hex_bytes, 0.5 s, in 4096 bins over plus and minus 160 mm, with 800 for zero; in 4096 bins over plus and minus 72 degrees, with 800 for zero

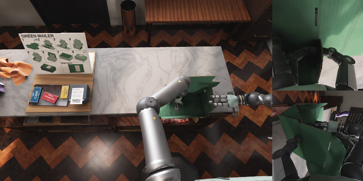R 475 969 335, -91 40 1, -40 -90 -15, 94, tips 0 -56 144, 23 102 129, 0 55 147, -23 99 132. L 240 1073 385, -7 100 6, -100 -7 -2, 0, tips 0 12 128, 23 -89 139, 0 -4 130, -23 -85 142. Base. Camera 1940, 1 92 40, 100 -1 0

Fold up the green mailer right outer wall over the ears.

7ED7A96E752358E8B34958008108148008008008007E38008007F38178027FB7FD800800800FFF800800800800800800800800800800800800800800800
